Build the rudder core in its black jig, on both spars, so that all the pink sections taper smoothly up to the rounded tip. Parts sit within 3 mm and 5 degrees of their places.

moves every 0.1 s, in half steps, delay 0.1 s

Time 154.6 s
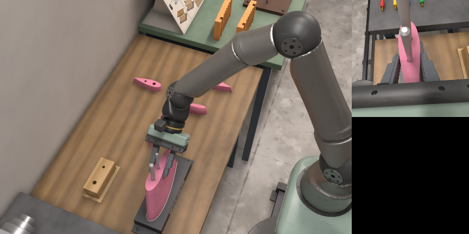C554 R481759386470571436409499542033e558651413

hold
hold
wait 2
R500502500
hold
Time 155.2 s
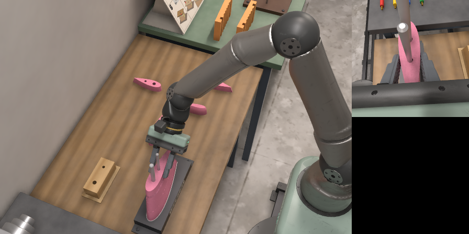C554 R481760386470571436409499542033e557651413

R500504498
R500506498
R500508500
R500510500
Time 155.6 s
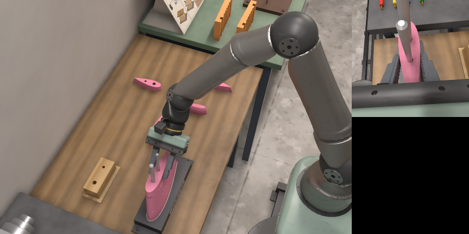C554 R481761385470571436409499542033e557652414

R500510500
R500508500
R500506500
R500500500
hold
